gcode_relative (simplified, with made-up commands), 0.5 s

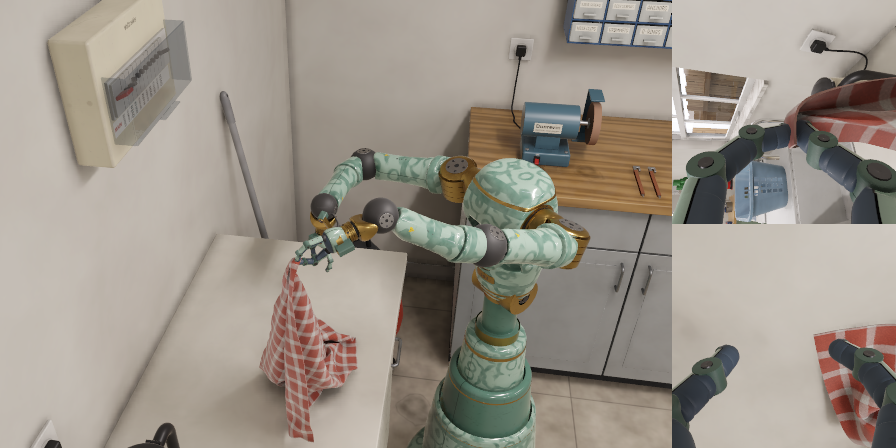R 390 -286 1016, 9 1 -100, -9 100 0, 42, tips 0 -27 96, 0 26 97. L 660 51 1370, 93 -20 -29, -32 -13 -94, 0, tips 0 8 95, 0 0 92. Camera 1179 923 2169, -46 -67 -58, -82 57 -1

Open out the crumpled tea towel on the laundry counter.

T1 G91 G1 X10.4 Y8.2 Z-11.0 A-0.7 B0.6 C10.4 S27.6
T1 M100 (thumb) 0.0 5.3 -0.9
T1 M100 (index) 0.0 -6.8 -1.0
